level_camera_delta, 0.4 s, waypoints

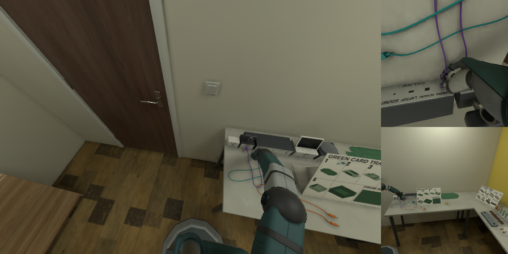R 483 824 391, 69 39 60, -48 87 -1, 0, tips 19 57 117, 24 74 125, 5 41 64. Base. Head 100 54. Camera 878, 0 81 59, 100 0 0

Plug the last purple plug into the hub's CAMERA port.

R503501509500500500500t502509495i499490498m500500500 B499500500
